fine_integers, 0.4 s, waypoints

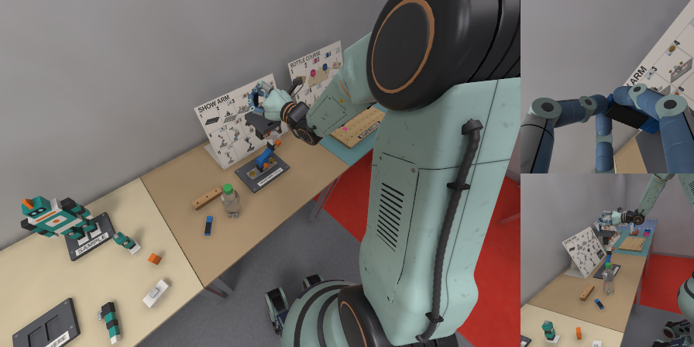R 612 23 390, 92 36 -13, -10 -10 -99, 12, tips 0 -8 142, 17 6 145, -15 4 145. Base. Camera 42 188 780, 55 -18 -82, -30 -95 0
61187,2265,39017,-15073,9704,-9219,1181,0,-843,14167,1677,600,14486,-1491,417,14464,0,0,0

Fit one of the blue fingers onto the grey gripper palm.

61222,2281,37958,-15065,9720,-9239,0,0,-344,13867,-812,-30,13133,1011,-87,13064,-1,-13,0
